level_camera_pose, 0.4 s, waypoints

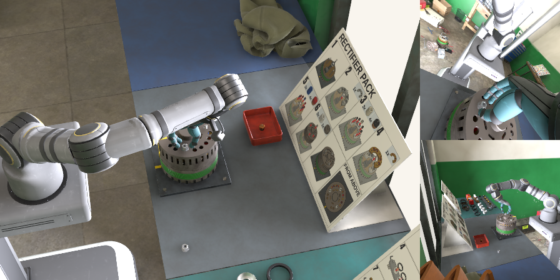R -83 1138 956, -1 100 0, -97 -1 23, 21, tips 13 23 104, 20 56 105, 5 56 105. Base. Camera 1279, -2 76 65, 100 2 0
R479785489499600500403499523021t500500500i500500500m500500500 B500500500

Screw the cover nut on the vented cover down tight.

R479786489500600500402500519021
